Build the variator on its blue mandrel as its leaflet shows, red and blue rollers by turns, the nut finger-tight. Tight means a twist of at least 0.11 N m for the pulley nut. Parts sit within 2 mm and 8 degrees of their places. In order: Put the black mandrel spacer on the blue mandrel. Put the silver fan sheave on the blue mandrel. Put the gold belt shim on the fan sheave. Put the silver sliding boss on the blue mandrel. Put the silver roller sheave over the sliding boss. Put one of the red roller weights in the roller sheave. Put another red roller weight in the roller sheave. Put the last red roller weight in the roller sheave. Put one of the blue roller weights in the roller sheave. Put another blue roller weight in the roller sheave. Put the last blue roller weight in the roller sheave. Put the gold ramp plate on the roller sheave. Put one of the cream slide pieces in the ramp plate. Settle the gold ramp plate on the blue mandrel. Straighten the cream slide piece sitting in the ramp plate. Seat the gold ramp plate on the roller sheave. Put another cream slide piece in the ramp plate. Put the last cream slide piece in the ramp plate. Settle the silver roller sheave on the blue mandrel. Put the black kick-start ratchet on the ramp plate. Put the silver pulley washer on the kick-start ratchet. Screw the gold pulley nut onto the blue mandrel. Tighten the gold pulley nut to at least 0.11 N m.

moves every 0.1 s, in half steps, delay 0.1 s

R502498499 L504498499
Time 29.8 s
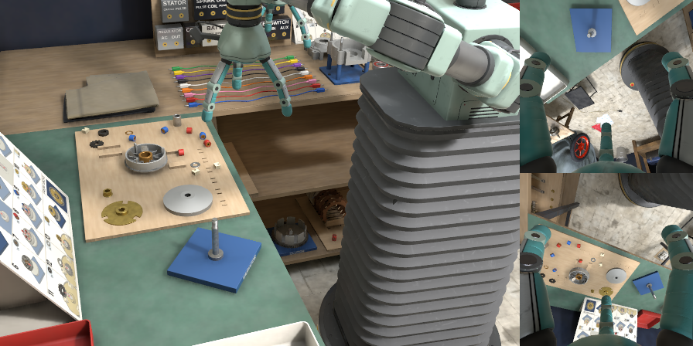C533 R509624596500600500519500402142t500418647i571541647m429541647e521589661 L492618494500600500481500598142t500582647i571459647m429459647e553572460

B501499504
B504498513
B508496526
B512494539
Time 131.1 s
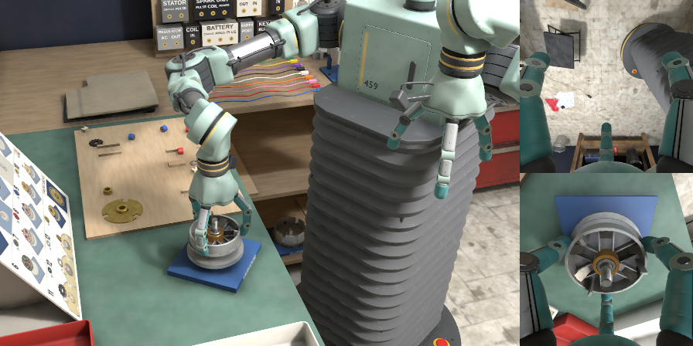C533 R479685484500600500565500424097t500442648i548528649m451528648e462631553 L569617445500600500427500568142t500582647i571459647m429459647e637576439

Rt500478499i523513498m478512498
R499500504
Rt500491498m489506497
Rt500495499
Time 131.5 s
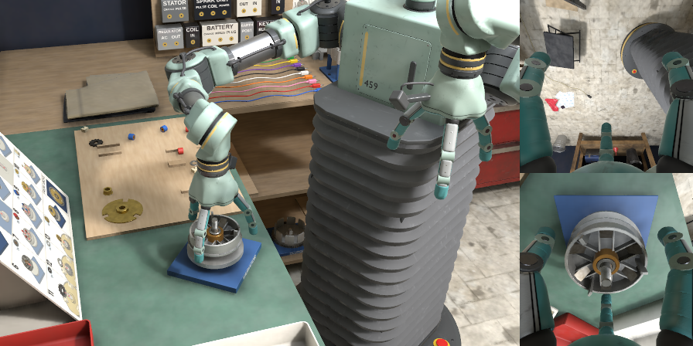C533 R479686484500600500565500424142t500421648i569540647m431540647e462631553 L569617445500600500427500568142t500582647i571459647m429459647e637576439

Rt500496499
hold
R501490502t500500499
R501476502t500501500
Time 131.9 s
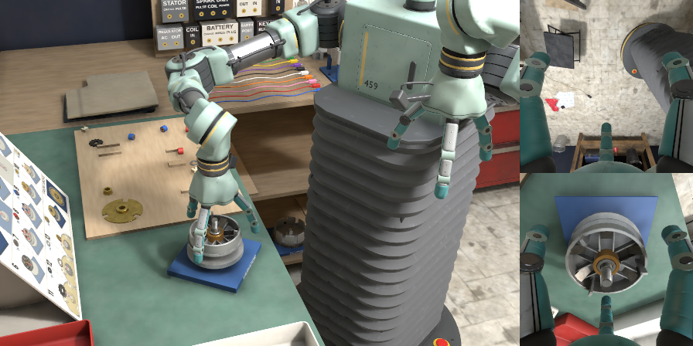C533 R479685485500600500565500424142t500417647i571541647m429541647e462631553 L569617445500600500427500568142t500582647i571459647m429459647e637576439

R501452502
R501424504
R499420511
R497436526500498500500
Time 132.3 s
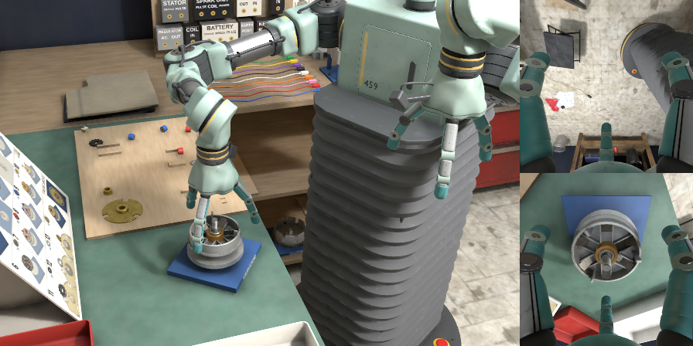C533 R479675485500600500565500424142t500418647i571541647m429541647e461624553 L569617445500600500427500568142t500582647i571459647m429459647e637576439

R490462554500496500500t500509500i493496500m508496500
R480482588500492500500t500512500i490494500m511494500
R472492621500492500500t500511500i490494500
R466498646500490500500t500508499i491495499m509495499
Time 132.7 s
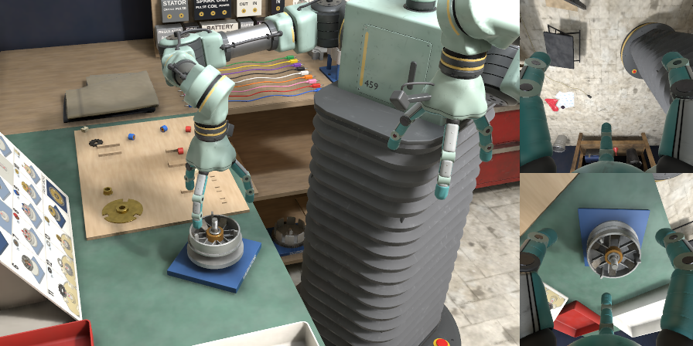C533 R476671497500600500568500426126t500429647i561535647m439536647e456621564 L569617445500600500427500568142t500582647i571459647m429459647e637576439

R463498657500490500500t500506500i491495500m509494500
R464498661502488499500t500505500i491494500m510494500
R465498663502488499500t500506500i490494500m510494500
R467498662502488499500t500507500i490494500m510494500
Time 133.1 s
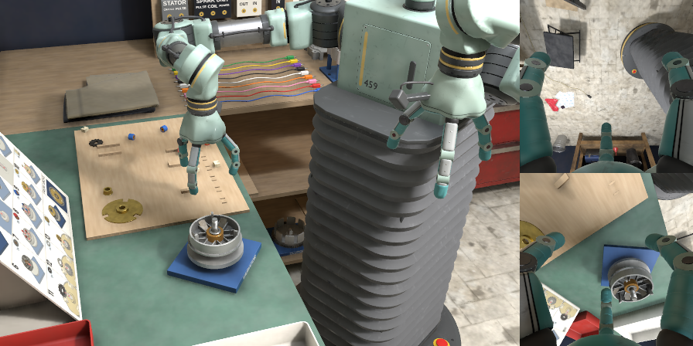C533 R470671523500600499572500431105t500436647i551529647m449529647e450621591 L569617446500600500427500568142t500582647i571459647m429459647e637576439

R467498662502488499500t500508500i490494500m510494500
R468498660502488499500t500508500i490494500m510494500
R469498662502490499500t500508500i490494500m510494500
R469498662500490500500t500508500i490494500m511494500
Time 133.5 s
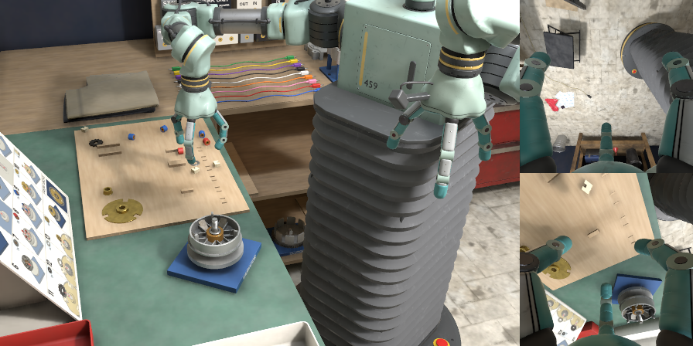C533 R464671550500600500577500436080t500446647i539522647m461522647e454619620 L569617446500600500427500568142t500582647i571459647m429459647e637576439

R469500662500490500500t500509500i489494500m511494500
R471502661502488499500t500511500i489494500m511494500
R471514661502488499500t500512500i489494500m511494500
R472532661502488499500t500512500i489494500m510494500
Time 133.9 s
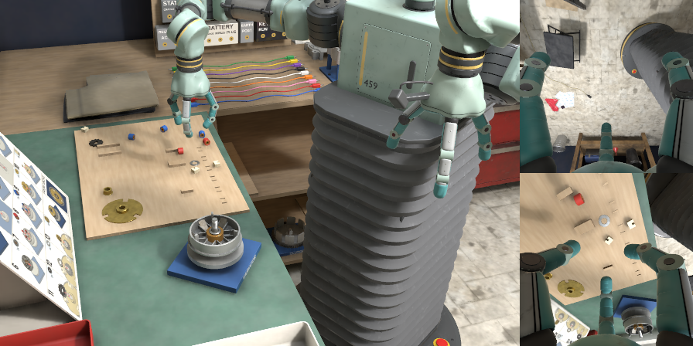C533 R458672577500600500581500441053t500458647i527515647m473515647e467614648 L569617446500600500427500568142t500582647i571459647m429459647e637576439

R472554661500488500500t500513500i495497500m505497500
R472572661501490502500t500513500i496497500m504498500
R474580652501490502500i499499500m501499500
R476578635501492502500t500505498i490494497m510494497
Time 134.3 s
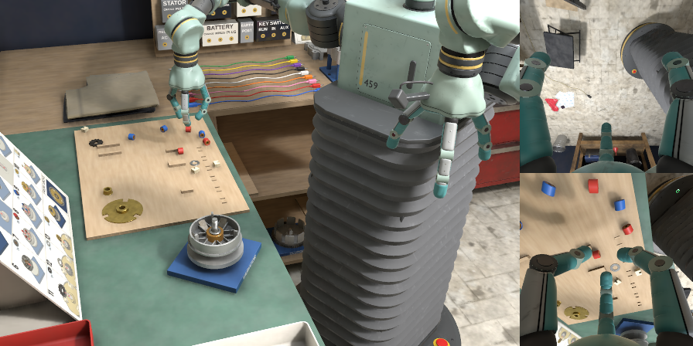C533 R453683604500600499585499447034t500473647i521512647m479512647e483607666 L569617446500600500427500568142t500582647i571459647m429459647e637576439

R482562604501492502500t500504500i499500500m501499500
R489542569t500507498i492496497m507496497
R495524536t500512496i488494494m512494494
Rt500500501i503502501m497502501
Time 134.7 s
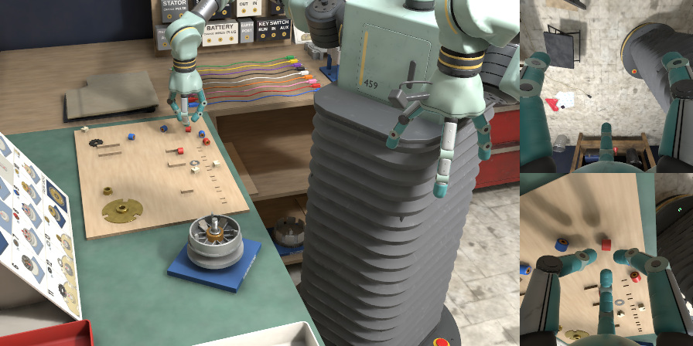C533 R450692618500600499587500450017t500481645i513508644m487508644e489604670 L569617446500600500427500568142t500582647i571459647m429459647e637576438

Rt500497502
R504498501
hold
Rt500499500
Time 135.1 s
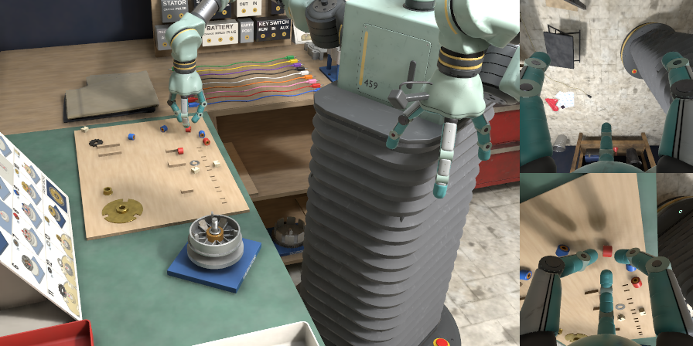C533 R450693619500600500586500450028t500478647i519511647m481511647e490604670 L569617446500600500427500568142t500582647i571459647m429459647e637576438

hold
hold
hold
R503496497
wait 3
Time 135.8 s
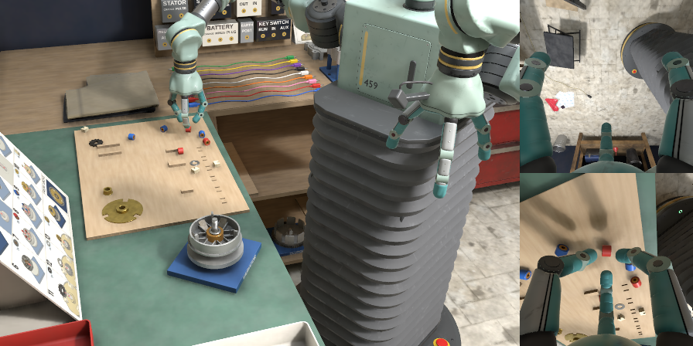C533 R451693619500600500586500450029t500478647i519511647m481511647e489604670 L569617446500600500427500568142t500582647i571459647m429459647e637576439

hold
R501502498502506499500
R501508498502512499500
R501518498501514498500
R501526498500512500500
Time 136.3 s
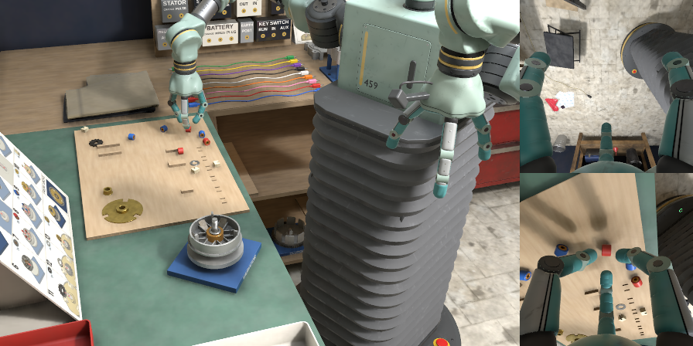C533 R451694618500600500584500446029t500478647i519511647m481511647e488605669 L569617446500600500427500568142t500582647i571459647m429459647e637576439

R502526499
R504520499
hold
hold
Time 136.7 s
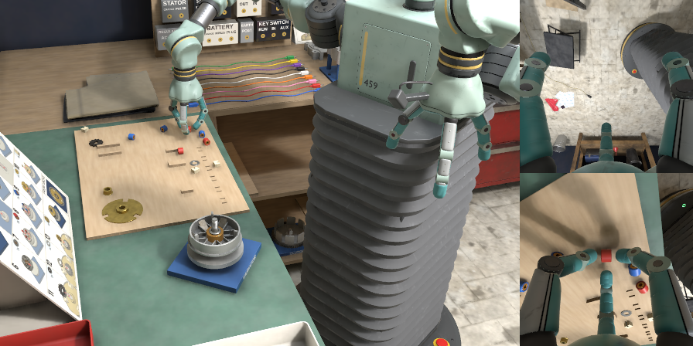C533 R451698618500600500582500443029t500478647i519511647m481511647e487606668 L569617446500600500427500568142t500582647i571459647m429459647e637576438

hold
hold
Rt500505500i495497500m504497500
hold
Rt500505500m505497500
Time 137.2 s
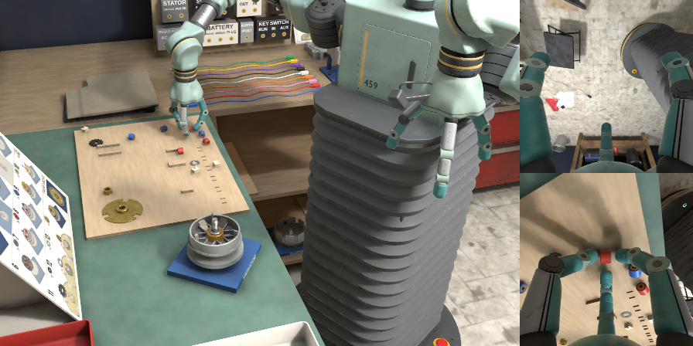C533 R451698618500600500582500443023t500481647i517510647m483510647e487606668 L569617446500600500427500568142t500582647i571459647m429459647e637576439

Rt500505500i495497500m505498500
Rt500505500i495497500m505498500
Rt500505500i495497500m505497500
Rt500500499i500499499m505497499
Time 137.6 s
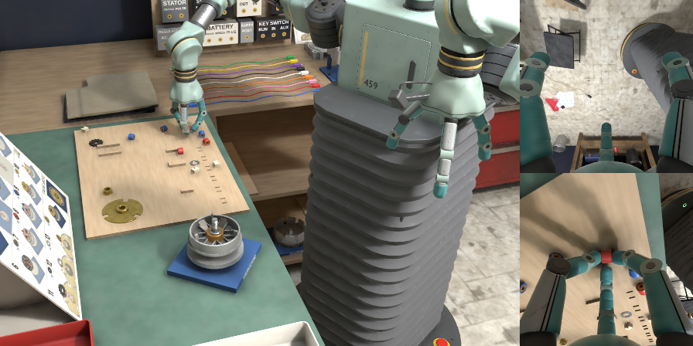C533 R451698618500600500582500443013t500485647i513508648m488507647e487606668 L569617446500600500427500568142t500582647i571459647m429459647e637576438

Rt500499499m505497500
Rm505497500
hold
Ri499499499m501499499
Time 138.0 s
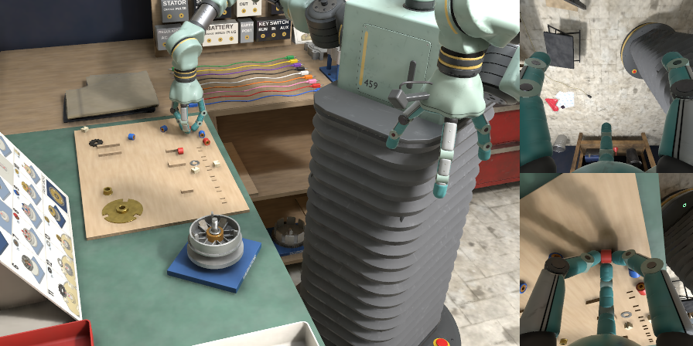C533 R451698618500600500582500443011t500483647i514508647m493504647e487606668 L569617446500600500427500568142t500582647i571459647m429459647e637576438

Rt500506498i492495497m506496496
Rt500510495i487493493m511494492
R502492499t500509497i490494495m508495495
R501486502t500509496i490493494m509495494
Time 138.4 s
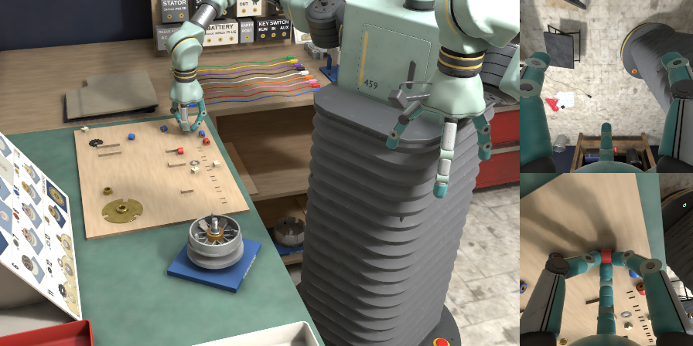C533 R451698618500600500582500443006t500485646i511508646m496502645e487606668 L569617446500600500427500568142t500582647i571459647m429459647e637576439

R501472502m507496495
R502464501i491491494m506497496e510500508
R502464499
R502472499
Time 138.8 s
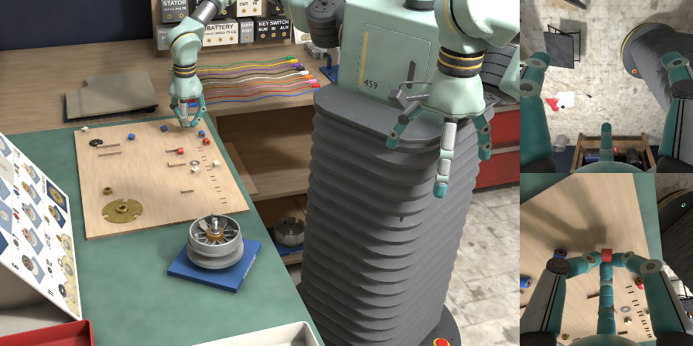C533 R451694618500600500582500443005t500486646i511508646m497502644e489605669 L569617446500600500427500568142t500582647i571459647m429459647e637576438

Rt500509495i490490493
Rt500510495
Ri490489493m507497496
hold
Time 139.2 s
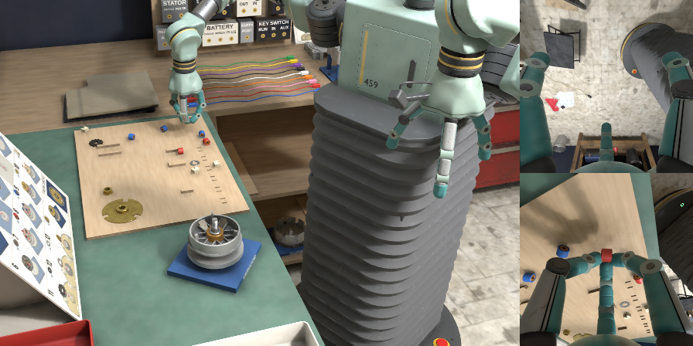C533 R450692618500600500582500443005t500486646i511508646m497502644e489605670 L569617446500600500427500568142t500582647i571459647m429459647e637576438

Ri490488493
Rt500511495m507496496
R505488495t500511494i489488492
R506476484499498498500i488487491
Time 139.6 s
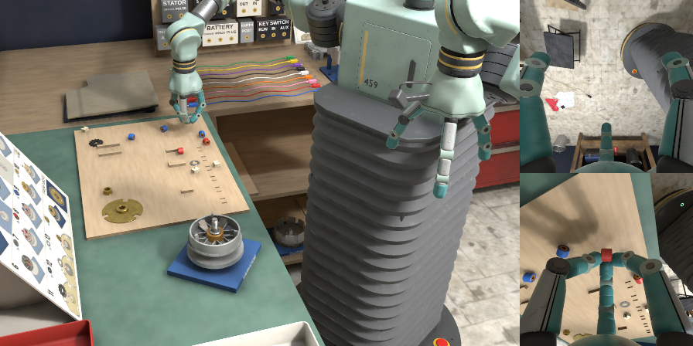C533 R451692618500600500582500443004t500486646i511508646m497501644e489605670 L569617446500600500427500568142t500582647i571459647m429459647e637576438

R510450460497494497500t500512494m508496495
R516420427495488495500
R521398393492482494500i488486491
R527392369490478492500
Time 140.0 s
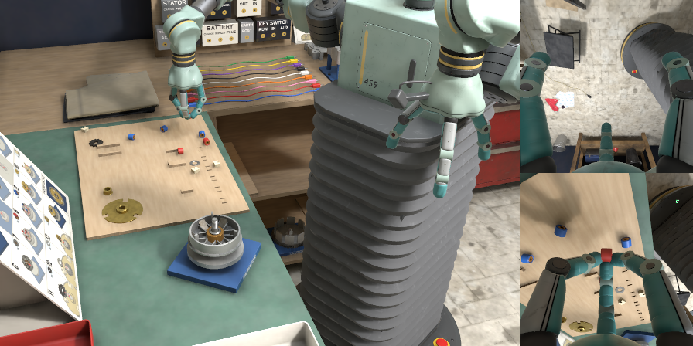C533 R452681607502600498585497448004t500486646i511508646m498501644e486605667 L569617446500600500427500568142t500582647i571459647m429459647e637576438

R531410353488476493500
R534440348487474491500
R533468346487474491500
R533486346488474493500
